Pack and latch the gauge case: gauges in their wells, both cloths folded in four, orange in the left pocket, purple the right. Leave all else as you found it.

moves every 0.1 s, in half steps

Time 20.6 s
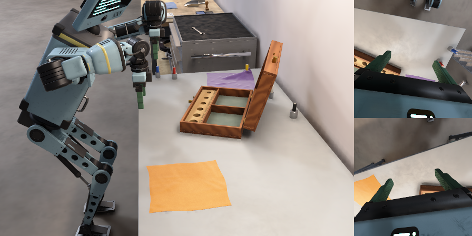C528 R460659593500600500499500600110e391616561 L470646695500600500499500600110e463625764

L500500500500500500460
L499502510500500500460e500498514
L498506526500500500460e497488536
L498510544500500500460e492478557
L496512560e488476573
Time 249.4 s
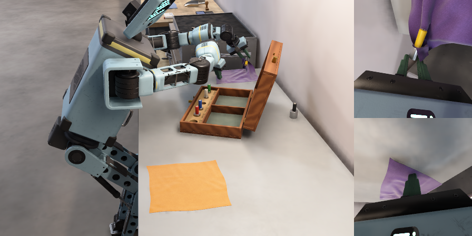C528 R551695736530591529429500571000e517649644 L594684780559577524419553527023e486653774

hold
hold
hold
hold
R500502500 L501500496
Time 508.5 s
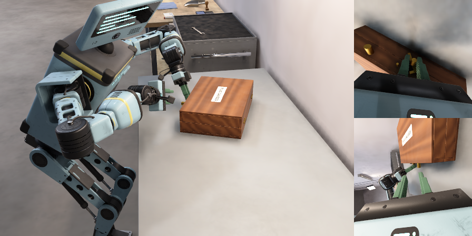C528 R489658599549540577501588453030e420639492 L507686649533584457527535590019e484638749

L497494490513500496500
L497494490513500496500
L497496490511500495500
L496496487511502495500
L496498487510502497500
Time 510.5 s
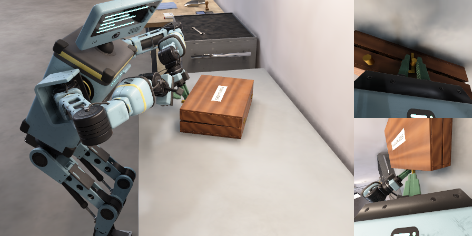C528 R497660603545560566490577437000e435631499 L506684646538589475528515595018e492632736

R533504511478504513500
R533504513476504513500
R533504513476504513500
R529506510476504513500
R527510510478504513500
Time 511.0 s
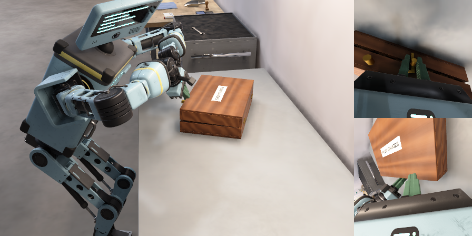C528 R505661606539576551481562424000e449623510 L506684646538589475528515595018e492632736

R524516517487502508500
R521522525494502503500
R513522522e521496523
R506516515500500500500
R501508506
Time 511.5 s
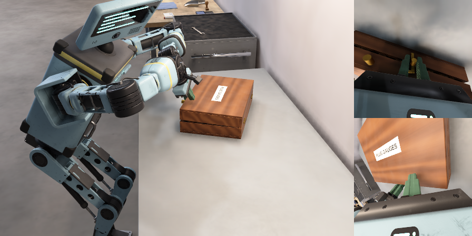C528 R510666611536583543476553418000e456621518 L506684646538589475528515595018e492632736

R500502502
hold
hold
R500502500
R500506500
R500508500
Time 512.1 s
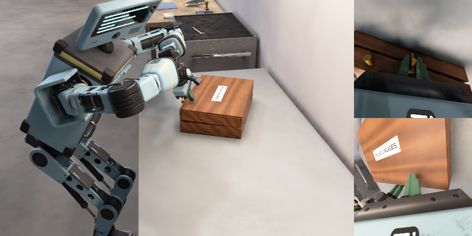C528 R510667612536583544477553419000e456621518 L506684646538589475528515595018e492632736

R500510500
R500510498
R500508498
R500510498
R500514498
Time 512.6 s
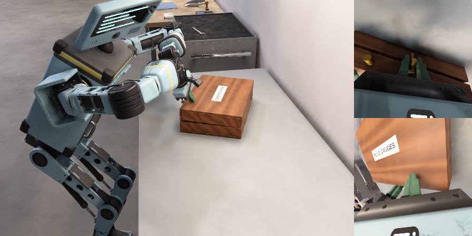C528 R510669612536582544477554419000e456622518 L506684646538589475528515595018e492632736

R500500498 L500500500500500500500
hold
hold
hold
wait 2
L500500498500500500540
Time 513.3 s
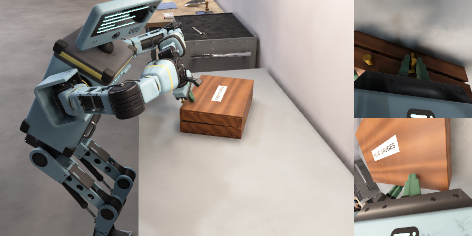C528 R510668612536582544477553419000e457622518 L506684646538589475528515595018e492632737

L500500498500500500540
L500500500500500500539
hold
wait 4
R500504498
R500508498
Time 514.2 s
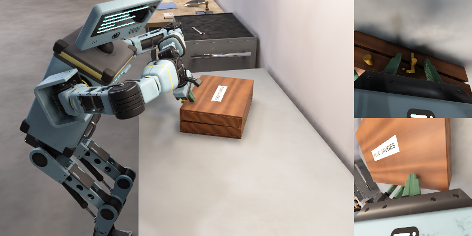C528 R510668612536582544477553419000e456622518 L506684646539589475528515595059e492632737

R500512498
R500512498
R500514498
hold
R502514498
R502516498
hold
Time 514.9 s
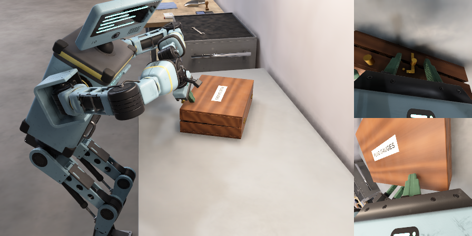C528 R510669612536582544477554419000e456623518 L506684646539589475528515595059e492632737

hold
R502516498
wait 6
R502512498
R502510498
R502508498
R502508498
R502506498
hold
hold
hold
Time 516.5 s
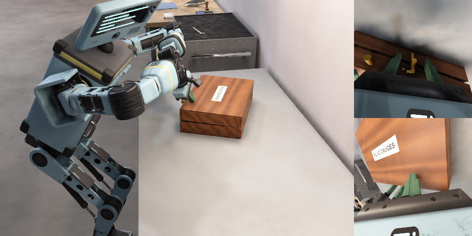C528 R510669612536582544477554419000e457623518 L506684646539589475528515595059e492632737

hold
R500506498 L502504500494500503460
L504504501489500505460
L504502503492500503461
L502502500
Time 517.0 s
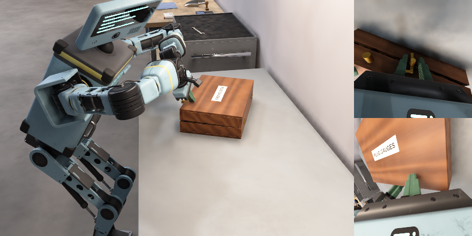C528 R510669612536582544477554419000e457623518 L507684646537588470528521594021e490633740

hold
hold
hold
L500500502498502502500
L499500504496502501500
L501500504496500501500
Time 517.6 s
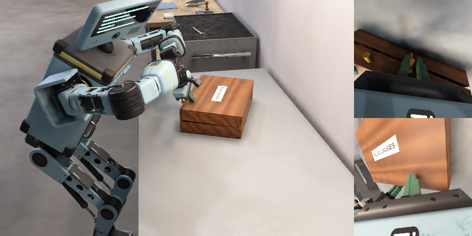C528 R510669612536582544477554419000e457623518 L506685647536588468529523593018e489634741

L502500502495500503500
L502500502494500503500
L501502504492500501500
L503504506492500501500
L503504506494500503500
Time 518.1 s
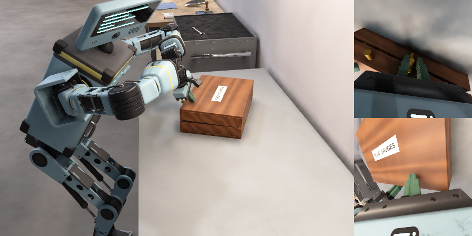C528 R510669612536582544477554419000e457623518 L506685647534586461529530591019e487636745

L503504508495498503500
L503506508495498503500
L503506508496500501500
L503506506498500502500
R502504498
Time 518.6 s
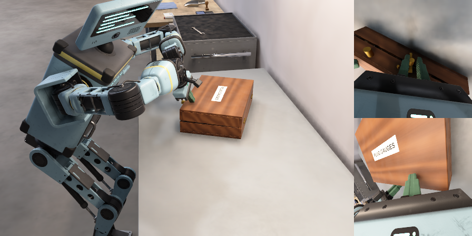C528 R510669612536582544477554419000e457623518 L507685648533584457528534590019e484638748

R502504498
hold
R502506498
hold
L501506504500498500500
L503510506498498502500
L503512508496498501500
L503508506494498501500
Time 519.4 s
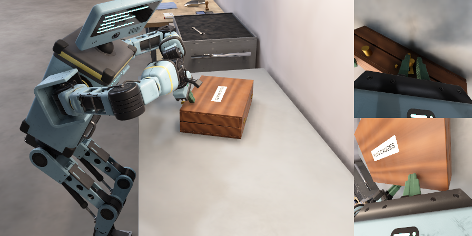C528 R510669611536583544477553419000e457623518 L507686649533584456527536589018e483639750

L501504504494500503500
R500502500 L502504502494500503500
R500504500 L502504502492500503500
L501504504492500503500
R500502500 L501504504494500503500
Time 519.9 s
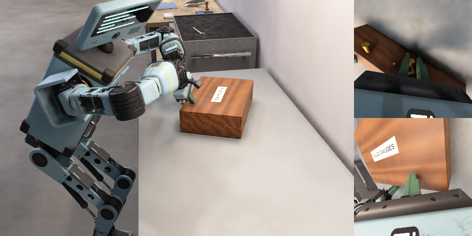C528 R510670611536583544477553419000e457624518 L507687650531581450526543586018e480642754

R500504500 L502504502494500501500
L502504502494500501500
R500506500 L500504502494500503500
L502502502494500501500
L502502502496500501500
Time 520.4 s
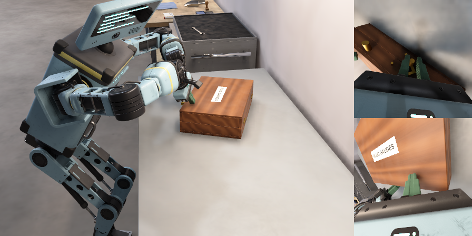C528 R510670611536582544477553419000e457624518 L508688651529578445525549584018e477643756

hold
hold
R500506500
R500512500
R500516500
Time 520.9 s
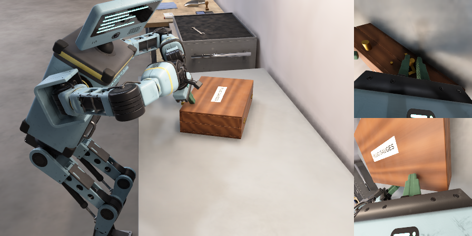C528 R510671611536582544477554419000e457624518 L508688651529578445525550583018e477643757

R500520500
R500522500
R500522500
R500524500
R500526500
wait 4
L502500498
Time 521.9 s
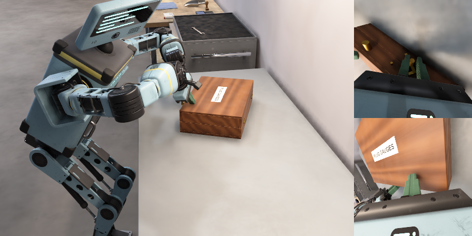C528 R510671611537581545477555419000e456625517 L508688651529578445525550583018e477643757

L501496496502500498500
L501494494505500497500
L501496494506500497500
L501496496508500497500
L501496496508500497500
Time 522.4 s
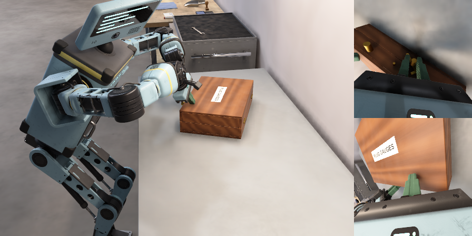C528 R510671611537581545477555419000e456625517 L507687650531580448526546585018e479642754

L501498496508500499500
L501498496506500499500
L501498494506500499500
L503498496506500499500e510486487
L503498496506500499500
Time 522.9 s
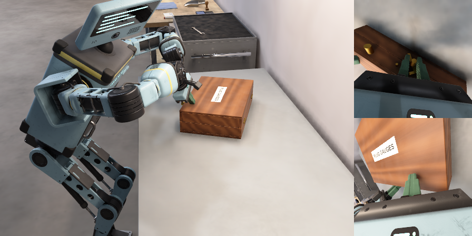C528 R510671611537581545477555419000e456625517 L507686649532583454526539588018e482640751

L503500496506500497500
L501500496
L501498496504500499500
L499498494506500499500
L499496494506502499500
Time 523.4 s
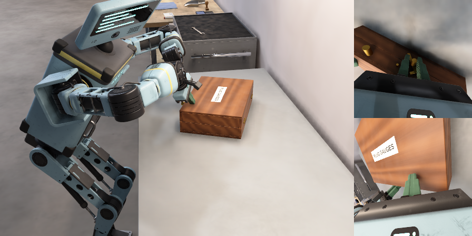C528 R510671611537581545477555419000e456624517 L507686649534585459527533591019e485638748

L499496492504502499500
R500528502 L499494492502500498500
L499494490502500498500
L502500500500502500500
hold
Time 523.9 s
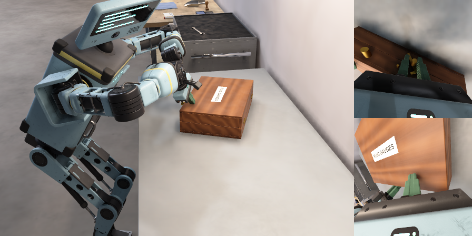C528 R510671611537581545477554419000e456624517 L507686649535586463527529592019e486637746

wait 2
R500526500
hold
R500528500 L500498498
R500534500
R500536500
R500538500
R500540502
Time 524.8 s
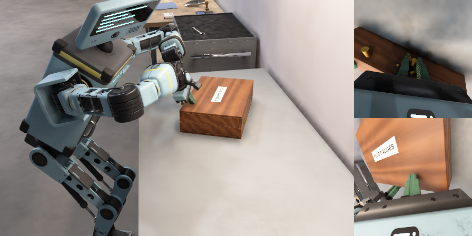C528 R510671611538581545478555420000e456625517 L507686649535586462527529592019e486637747

hold
R500542502
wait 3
L501498496
L501496492496502501500
L499494490
L499494490500502500500
L499494490502502498500
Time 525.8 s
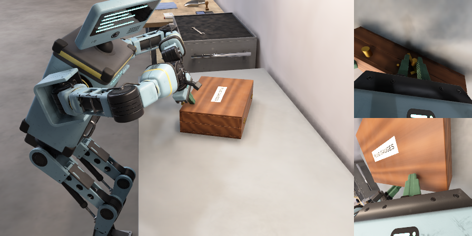C528 R510671611538581545478555420000e456625517 L507686649534586463527529592020e486637746

L500492488502502498500
L500492486502502498500
L498492486503502496507
L498490486503502496500
L498490484
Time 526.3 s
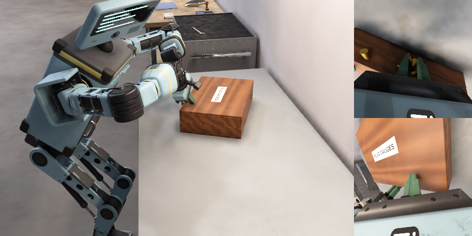C528 R510671611538581545478555420000e456625517 L507686649536588468527523594021e488636743

L496490483498504498500
L496490483500504498500
L497488481
L497488481498504500500
L497488481498504498500
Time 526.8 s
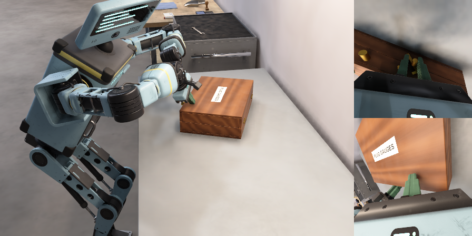C528 R510671611538581545478555420000e456625517 L507686649536589471527519594022e490635741

L497488479498504498500
L497486479498504498500
L502500498500500500500
hold
hold
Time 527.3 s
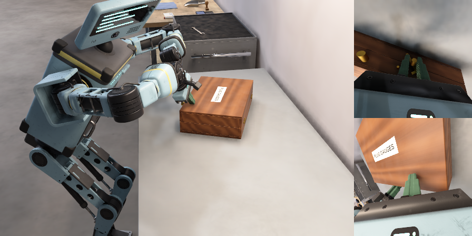C528 R510671611538581545478555420000e456625517 L507686649537589474527517595019e490635740

hold
hold
hold
L503502496490504503500
L503504496479506503500
L503504496475504505500
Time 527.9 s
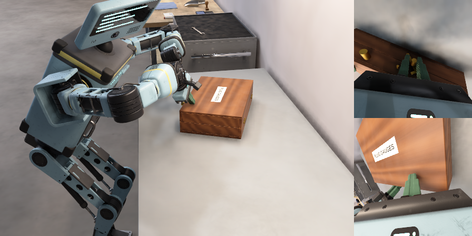C528 R510671611538581545478555420000e456625517 L507686649535587465528526592019e488637744

L503502496475500509500
L503502496470500510500
L503502496468502510500
L502502498470502510500
L502500498473500508500
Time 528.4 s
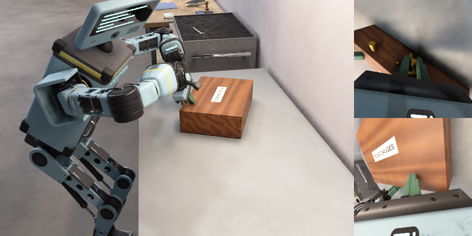C528 R510671611538581545478555420000e456625517 L507686648528577443526551582018e479643755

L504500499475500509515
L504502499479500507500
L504502501483500506490
L502502498489500505500
L504502501
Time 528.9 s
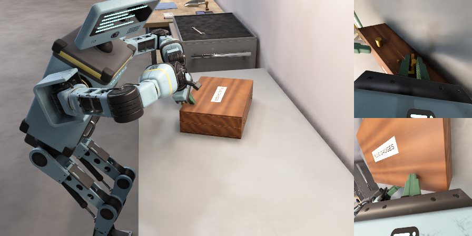C528 R510671611538581545478555420000e456625517 L507686648525568432523565573018e473646760

L504502501498500500500
hold
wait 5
L506504501
hold
L506504499500500502500
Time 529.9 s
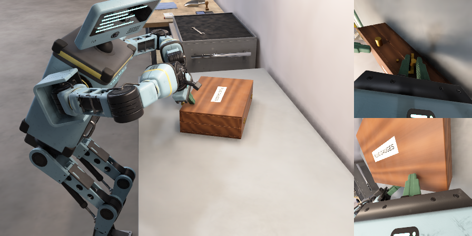C528 R510671611538581545478555420000e456625517 L507686648525568431523565572018e473646760

L504502499
hold
L504502501500500500482
hold
hold
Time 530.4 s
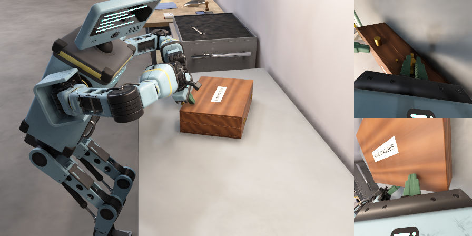C528 R510671611538581545478555420000e456625517 L507686648525568431523565572012e473647760

L502500498
hold
hold
hold
L500500500
hold
L498500500
hold
L496500499
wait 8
R500544502
R500546502
R500548502
hold
hold
hold
R502550502
hold
hold
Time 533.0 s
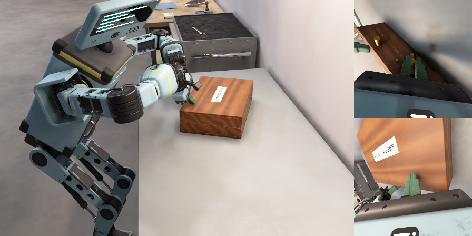C528 R510671611538580546478556420000e456625517 L507686648525568431523565572012e473647760

L496500499504500499500e504490499
L496498499506500499500
L496498497508502499500
L496498497508502497500
L494496497510502497500
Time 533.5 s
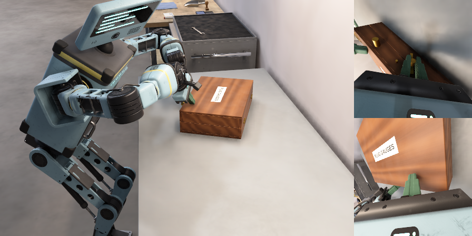C528 R510671611538580546478556420000e456626516 L507686648527571435523560576012e475645759

L495496495508502497500
L495494495508502499500
L495494493508502499500
L495494493508502497500
L495492493506502497500
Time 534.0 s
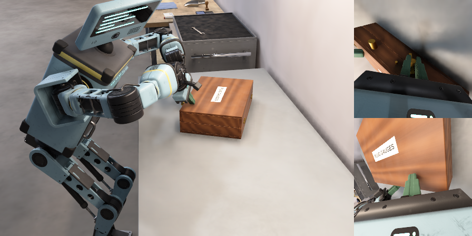C528 R510671611538580546478556420000e456626516 L507687649529577443524552582012e478643756

L493492491506504497500
L493490491506504499500
hold
L493490491500502500500
hold
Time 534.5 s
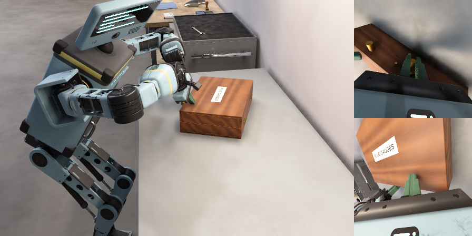C528 R510671611538581546478556420000e456626516 L507687649530579447525547585012e480642754

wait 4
L493488489
hold
L494488487
hold
L494486485496504499500
hold
L496486483
hold
L497486481
L497484481
hold
L497484479
hold
